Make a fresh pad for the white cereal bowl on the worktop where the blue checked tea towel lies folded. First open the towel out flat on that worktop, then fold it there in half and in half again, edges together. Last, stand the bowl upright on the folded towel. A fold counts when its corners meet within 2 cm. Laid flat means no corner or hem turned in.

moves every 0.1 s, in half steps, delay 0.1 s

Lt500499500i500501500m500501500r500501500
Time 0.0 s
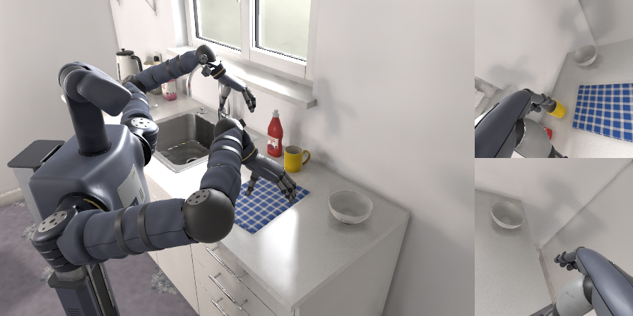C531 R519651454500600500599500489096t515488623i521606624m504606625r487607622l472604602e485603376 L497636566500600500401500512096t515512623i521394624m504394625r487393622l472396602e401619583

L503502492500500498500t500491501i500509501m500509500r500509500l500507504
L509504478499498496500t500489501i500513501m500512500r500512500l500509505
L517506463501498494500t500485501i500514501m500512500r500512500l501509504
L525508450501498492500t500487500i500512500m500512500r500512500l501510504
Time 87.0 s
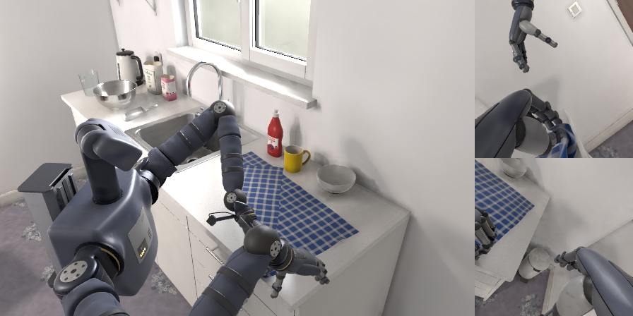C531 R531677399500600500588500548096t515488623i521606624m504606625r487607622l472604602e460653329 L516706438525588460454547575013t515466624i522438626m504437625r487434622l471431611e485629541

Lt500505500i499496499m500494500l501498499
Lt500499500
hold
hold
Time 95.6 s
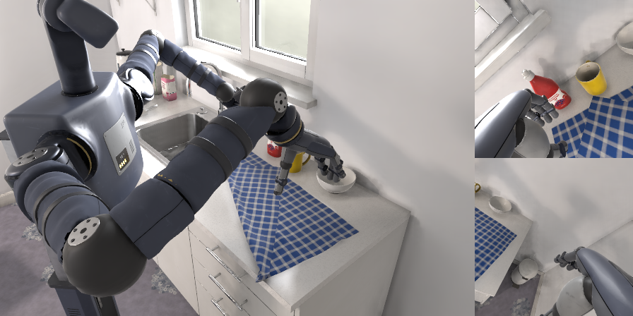C531 R531602399500600500588500548096t515488623i521606624m504606625r487607622l472604602e460577329 L509671587501600501421501438039t515480624i521426625m504427625r487426622l472424609e423579585

hold
Lt500498500i500497500m500497500r500495500l500496500
Lt500485500i500491500m500490500r500490500l501495500
hold
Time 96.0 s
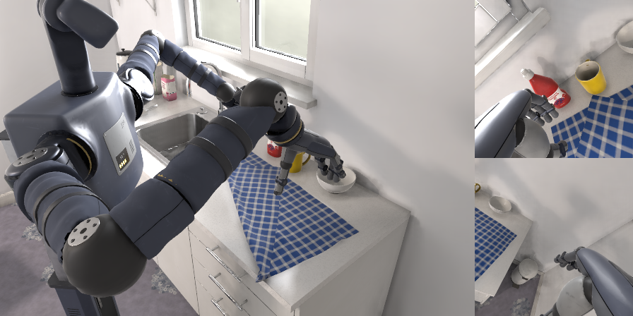C531 R531602399500600500588500548096t515488623i521606624m504606625r487607622l472604602e460577329 L509671587500600500422500438039t515479624i521425625m504425625r487424622l472422609e423579585

Lt500486500l500496500
Ll500497500
Lt500497500l500497500
Ll500497500
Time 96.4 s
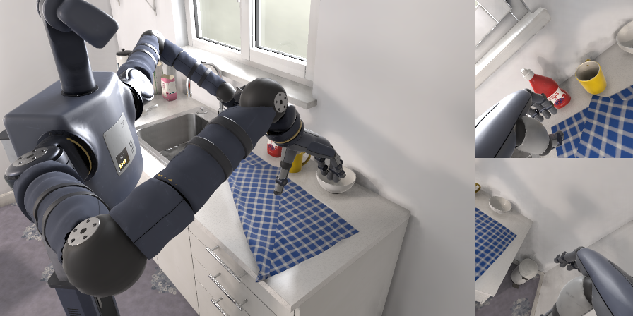C531 R531602399500600500588500548096t515488623i521606624m504606625r487607622l472604602e460577329 L509671587500600500422500438031t515464624i521418625m504417625r487417622l473417609e423579585

hold
hold
L504500497500496500500
L509502495500490500500
L517508493500484500500
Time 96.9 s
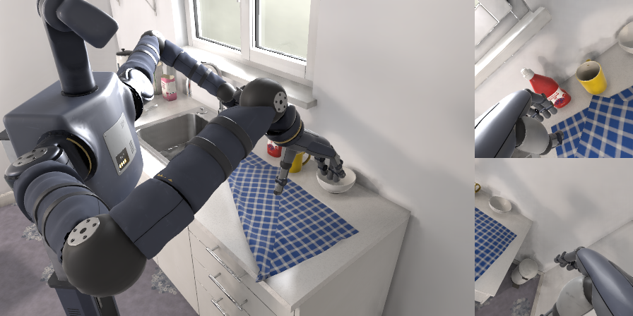C531 R531602399500600500588500548096t515488623i521606624m504606625r487607622l472604602e460577329 L510671587500600500423500436031t515463624i521418625m504417625r487416622l473414609e424580585

L521512493500478502500
L525518492498474502500
L529524492498470500500
L527532494500470502500
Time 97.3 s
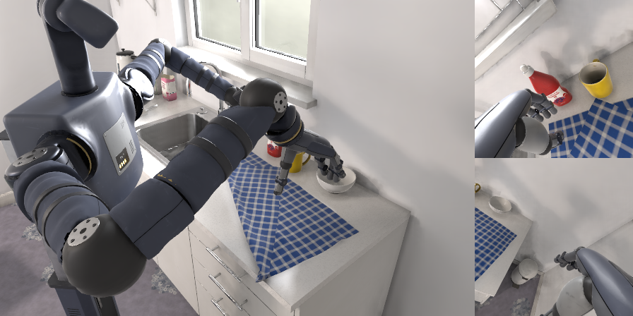C531 R531602399500600500588500548096t515488623i521606624m504606625r487607622l472604602e460577329 L515675585499600499436499423031t515463624i521418625m504417625r487416622l473414609e429587586

L525536494500470502500
L528542496500470502500
L532544495500470502500
L533546493498470502500
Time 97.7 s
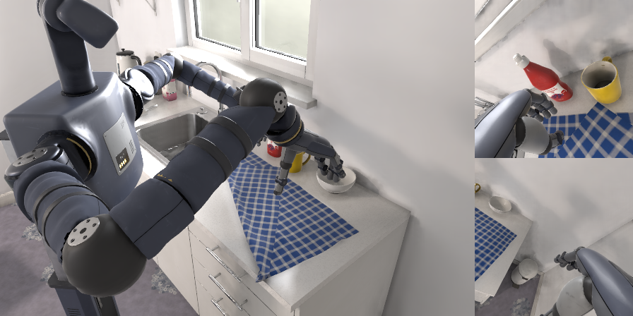C531 R531602399500600500588500548096t515488623i521606624m504606625r487607622l472604602e460577329 L521683584498600498455497411031t515463624i521418625m504417625r487416622l473414609e438600584

L534546495498472500500
L532548497500472500500
L528550500500474502500
L526554498500478502500e545544465
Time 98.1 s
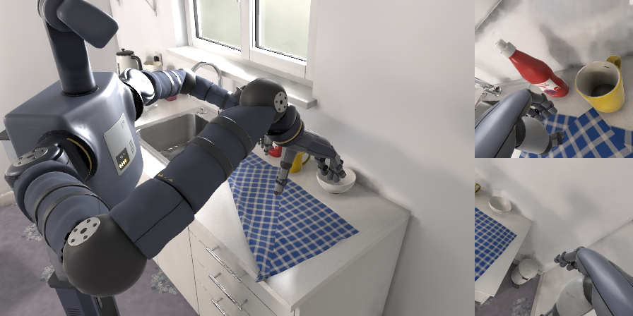C531 R531602399500600500588500548096t515488623i521606624m504606625r487607622l472604602e460577329 L528694583497600496476496403031t515463624i521418625m504417625r487416622l473414609e449613579

L526554498500480502500e543540463
L522546499500484502500
L514536500500486500500
L510524501500490500500
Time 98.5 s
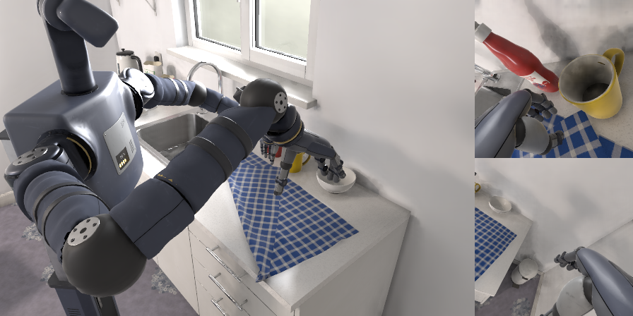C531 R531602399500600500588500548096t515488623i521606624m504606625r487607622l472604602e460577329 L533705583496600495490495401031t515463624i521418625m504417625r487416622l473414609e458622571

L506516501
L504506499500498500500
hold
L500500500
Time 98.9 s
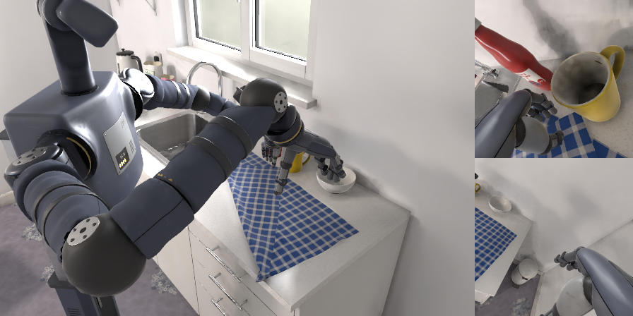C531 R531602399500600500588500548096t515488623i521606624m504606625r487607622l472604602e460577329 L535708583496600495494495400031t515463624i521418625m504417625r487416622l473414609e461625568

hold
Li500493500m500491500r500491500l501499500
Li500492500m500490500r500490500l501498500
Li500493500
Li500495500l500497500
Ll500497499
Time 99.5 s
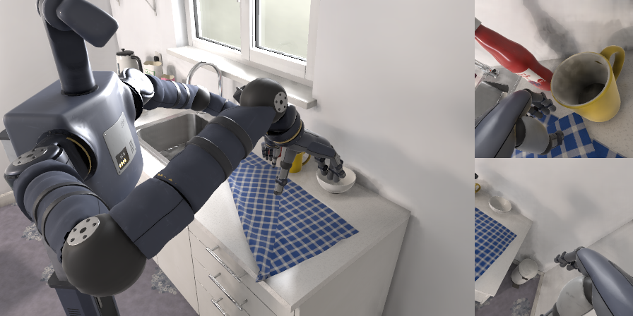C531 R531602399500600500588500548096t515488623i521606624m504606625r487607622l472604602e460577329 L535708583496600495494495400039t515463624i521410625m504408625r487407622l474412609e461625568

Ll499495499
Li500499500l499495498
hold
hold
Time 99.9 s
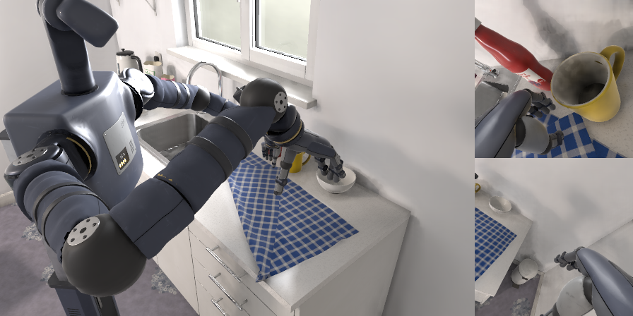C531 R531602399500600500588500548096t515488623i521606624m504606625r487607622l472604602e460577329 L535708583496600495494495400041t515463624i521407625m504407625r487407622l473409609e461625568

hold
L498502500
L498504498502500498500
L500508498
L502510498
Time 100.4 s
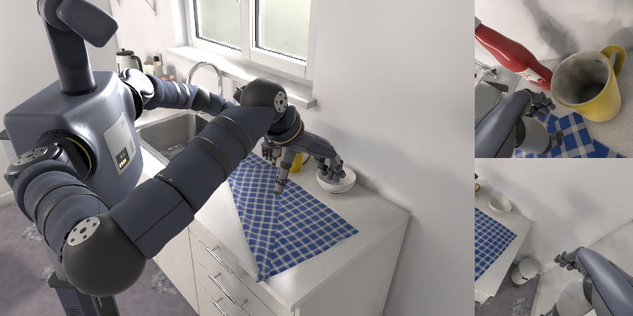C531 R531602399500600500588500548096t515488623i521606624m504606625r487607622l472604602e460577329 L534709583497600495494495400041t515463624i521407625m504407625r487407622l473407608e461626568

L502512498502500500500
L499512496
L499512496502500498500
L499510496502500498500
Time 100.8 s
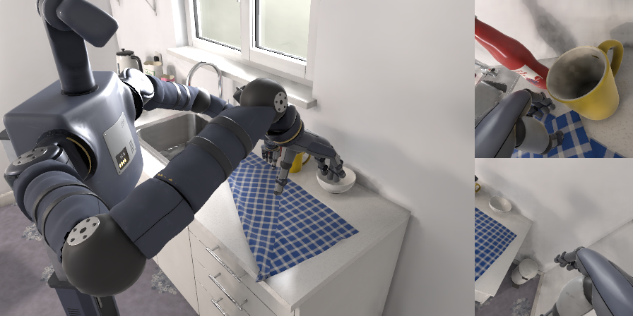C531 R531602399500600500588500548096t515488623i521606624m504606625r487607622l472604602e460577329 L535711583497600497494496400041t515463624i521407625m504407625r487407622l473407608e462627567

L498506498
L498504500
hold
hold
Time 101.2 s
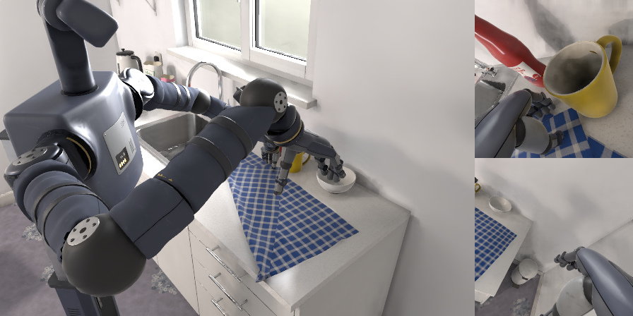C531 R531602399500600500588500548096t515488623i521606624m504606625r487607622l472604602e460577329 L534713582498600497494497400041t515463624i521407625m504407625r487407622l473406608e462628567

hold
hold
L500502500
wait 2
Li500507500m500508500r500507500l499502501
Li500514500m500511500r500514500l496501501
Li500514500m500511500r500514500
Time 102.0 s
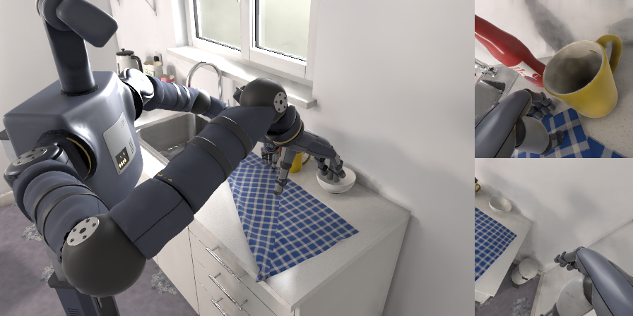C531 R531602399500600500588500548096t515488623i521606624m504606625r487607622l472604602e460577329 L534713582498600497494497400038t515463624i521411625m504410625r487410622l472407608e462628566

Li500511500m500510500r500511500
Lm500509500
hold
hold
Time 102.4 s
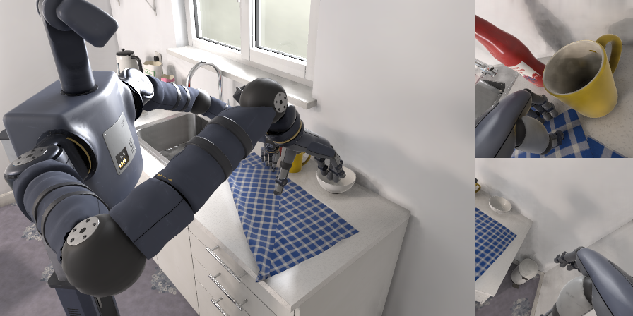C531 R531602399500600500588500548096t515488623i521606624m504606625r487607622l472604602e460577329 L534713582498600497494497400025t515463624i521424625m504423625r487423622l469408609e462628566

hold
hold
L498500500502500500500
L500498500508500499500
L500498498512500498500
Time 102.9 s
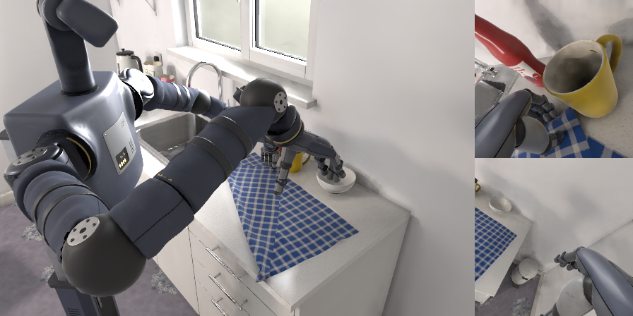C531 R531602399500600500588500548096t515488623i521606624m504606625r487607622l472604602e460577329 L534713582498600499494499400024t515463624i521424625m504425625r487424622l469408609e462628567

L501498496508500499500
hold
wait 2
Li500507501m500508501r500510500
hold
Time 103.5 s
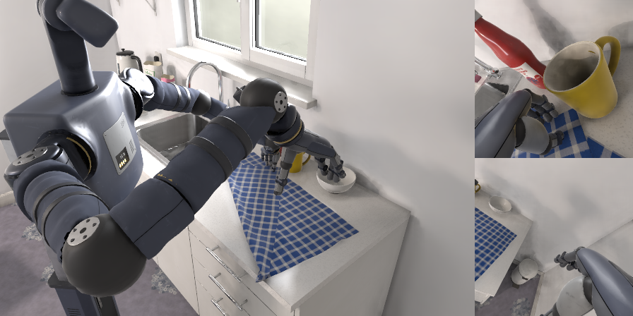C531 R531602399500600500588500548096t515488623i521606624m504606625r487607622l472604602e460577329 L535713582499600503494503400023t515463624i521424625m504425625r487424622l469408609e462629566

Li500508500m500508500r500509499
Li500506499m500505499
hold
Li500502500
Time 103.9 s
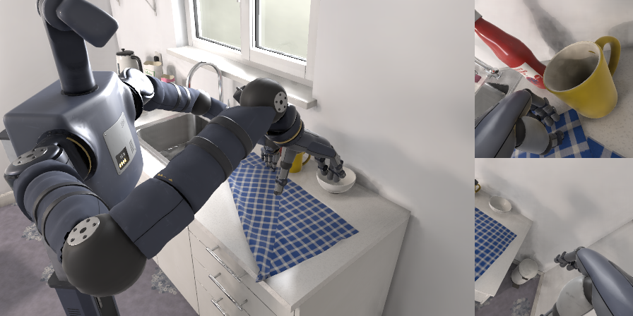C531 R531602399500600500588500548096t515488623i521606624m504606625r487607622l472604602e460577329 L535713582499600503494503400015t515463624i521433626m504434625r487434621l469408609e462629566

hold
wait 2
L498502502496500501500
L498504502490500499500
L493504507490498499500
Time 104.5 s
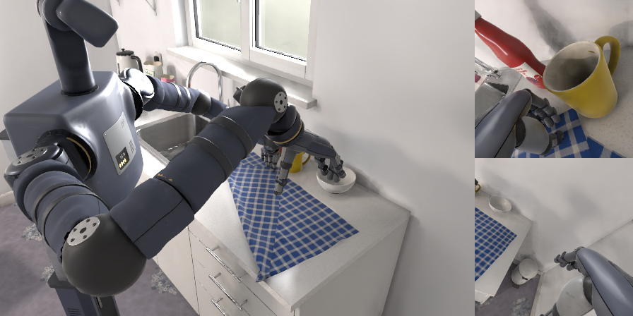C531 R531602399500600500588500548096t515488623i521606624m504606625r487607622l472604602e460577329 L535713582498600502494502400013t515463624i521435626m504435625r487435621l469408609e462629566

L490504512492498499500
L486504514494498501500
L484504514498496500500
L482504515
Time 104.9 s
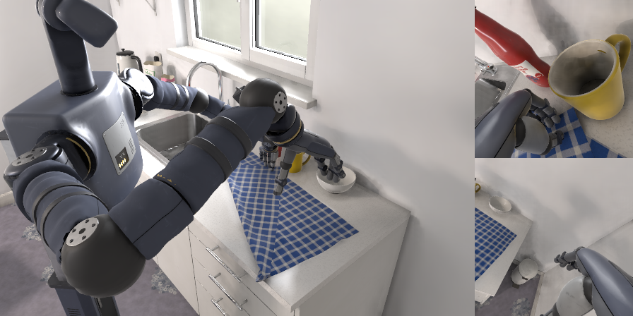C531 R531602399500600500588500548096t515488623i521606624m504606625r487607622l472604602e460577329 L533713584499600496495496400012t515463624i521437625m504436625r487435621l469408609e460627568

L480504515
L480502515498498502500
L480502517
L483504519500498500500
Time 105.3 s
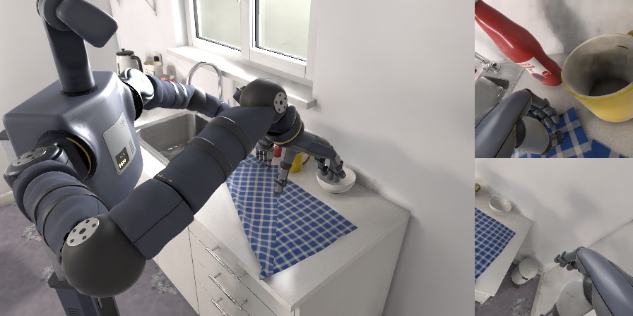C531 R531602399500600500588500548096t515488623i521606624m504606625r487607622l472604602e460577329 L529713587499600496497496400012t515463624i521437625m504436625r487435621l469408609e457626570

L484504516
L486504514500498500500
L488504512
L491504507
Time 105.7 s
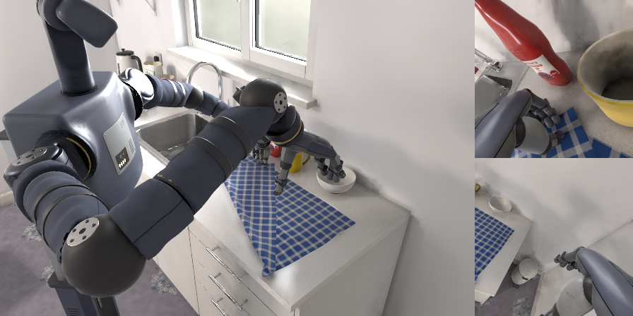C531 R531602399500600500588500548096t515488623i521606624m504606625r487607622l472604602e460577329 L526713590499600496498496400011t515463624i521437625m504436625r487435621l469408609e455625572

L495504505
hold
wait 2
L498500500
L500496500500500502500
